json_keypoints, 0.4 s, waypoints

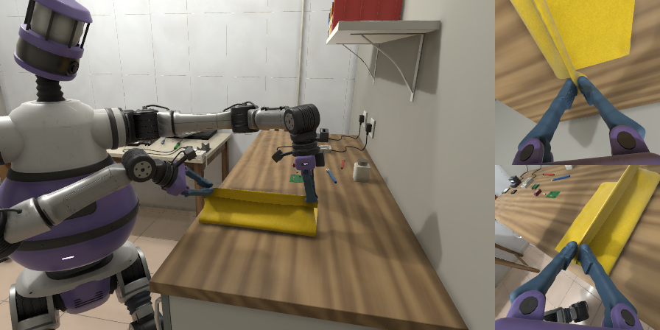R 361 323 990, -2 87 -50, 79 -29 -54, 3. L 562 529 991, 15 11 -98, -64 76 -1, 3. Camera 1106 -39 1340, -79 53 -32, 55 83 1
{"right": {"points": [363.5, 219.0, 1049.5, 352.4, 326.4, 996.0, 370.3, 319.8, 983.7]}, "left": {"points": [544.1, 516.3, 1109.0, 554.7, 538.3, 990.9, 569.6, 520.6, 991.3]}}

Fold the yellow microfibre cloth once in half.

{"right": {"points": [341.2, 237.2, 989.3, 324.3, 351.6, 955.7, 340.4, 348.8, 944.1]}, "left": {"points": [532.1, 558.7, 1064.9, 529.6, 569.6, 945.0, 543.1, 554.9, 945.1]}}
